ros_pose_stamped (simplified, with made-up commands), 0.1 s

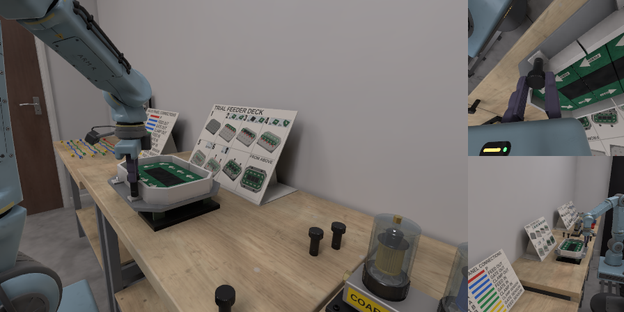R 310 196 121, -1 0 -100, 48 88 0, 26. Base. Camera 124 -380 315, 64 73 -26, 75 -66 2
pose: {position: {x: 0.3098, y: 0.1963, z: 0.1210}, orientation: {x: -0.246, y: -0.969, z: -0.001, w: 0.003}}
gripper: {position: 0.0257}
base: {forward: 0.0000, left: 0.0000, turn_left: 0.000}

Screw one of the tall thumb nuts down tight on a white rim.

pose: {position: {x: 0.3126, y: 0.1926, z: 0.1200}, orientation: {x: -0.450, y: -0.893, z: 0.004, w: 0.006}}
gripper: {position: 0.0000}
base: {forward: 0.0000, left: 0.0001, turn_left: 0.000}
